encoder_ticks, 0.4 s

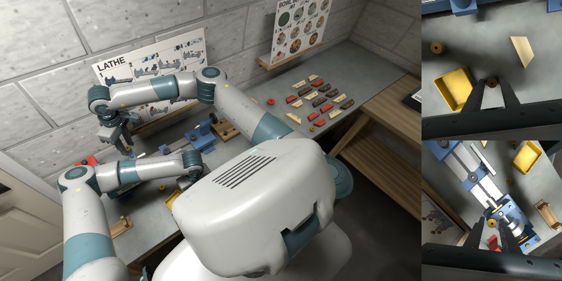R joints 87 4 -87 80 -94 92 34, 622 79 200, 0 0 -100, -67 75 0, 38. L joints 70 5 -102 114 66 -86 112, 380 -80 21, 0 0 -100, 0 -100 0, 39. Torso joints 805. Base. Camera 49 83 926, 47 -34 -82, -57 -82 1
3040,2095,1056,2954,984,3096,2431,38,2847,2102,885,3340,2801,1073,3319,39,805,0,0,2048

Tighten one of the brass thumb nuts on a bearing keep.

3044,2096,1048,2956,989,3090,2051,38,2847,2102,885,3340,2801,1073,3319,39,805,0,0,2048
